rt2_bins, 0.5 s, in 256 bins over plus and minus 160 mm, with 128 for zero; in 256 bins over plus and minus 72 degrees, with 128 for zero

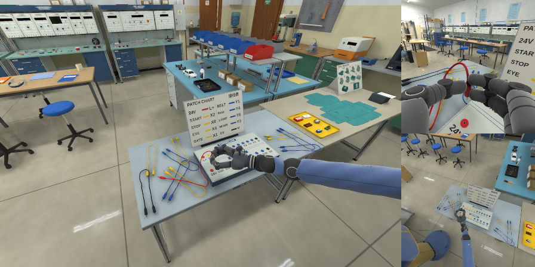R 709 -121 156, 46 87 -19, 88 -47 -1, 2, tips 0 -14 160, 15 9 160, -15 13 162. Base. Head -5 38. Camera 140 -16 753, 78 -7 -62, -9 -100 -1

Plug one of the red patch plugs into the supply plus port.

0 129 127 94 129 128 127 255 128 125 131 128 130 130 128 130 129 128 128 128 128 128
